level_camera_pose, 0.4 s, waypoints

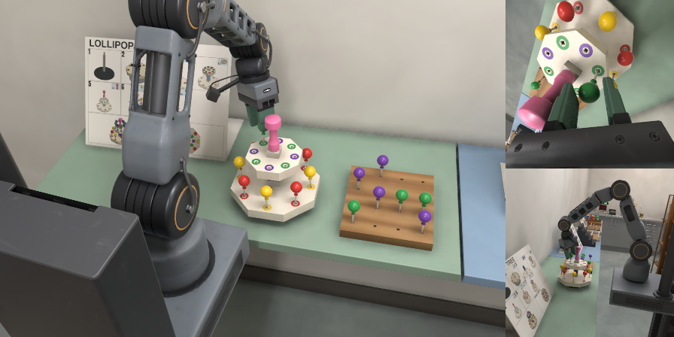R -22 697 934, 11 96 -25, -50 27 83, 35. Base. Camera 894, -4 67 74, 100 6 0
R495674484511596475450527583035 B500500500

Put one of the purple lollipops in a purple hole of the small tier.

R497666489510596475454527585039
